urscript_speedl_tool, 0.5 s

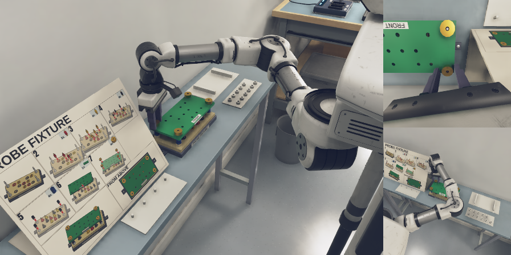R -121 623 833, 0 100 0, -30 0 -95, 35. Base. Camera 710, -1 61 79, 100 1 0

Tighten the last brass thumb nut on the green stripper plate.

speedl(in_tool([0.000, 0.000, 0.000, 0.00, 0.00, 0.03]), a=5)
rq_move(255)
set_base([0.000, 0.000, 0.000])
